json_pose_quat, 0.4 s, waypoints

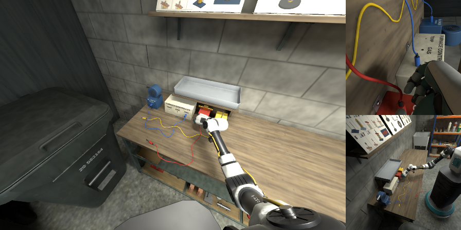R 616 -395 52, 58 -43 -69, 60 80 0, 14, tips 17 26 106, 17 68 108, 6 43 74, -10 40 66, -22 39 60. Base. Camera 97 -27 676, 70 -20 -68, -27 -96 1
{"arm": {"position": [0.616, -0.395, 0.052], "rotation": [0.373, 0.292, 0.872, -0.124], "gripper": 0.014, "thumb": [0.017, 0.026, 0.106], "index": [0.017, 0.068, 0.108], "middle": [0.006, 0.043, 0.074], "ring": [-0.010, 0.040, 0.066], "little": [-0.022, 0.039, 0.060]}, "base": [0.000, 0.000, 0.000]}

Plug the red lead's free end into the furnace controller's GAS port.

{"arm": {"position": [0.588, -0.371, 0.088], "index": [0.017, 0.067, 0.108], "middle": [0.006, 0.044, 0.074], "ring": [-0.010, 0.041, 0.065], "little": [-0.021, 0.040, 0.059]}}
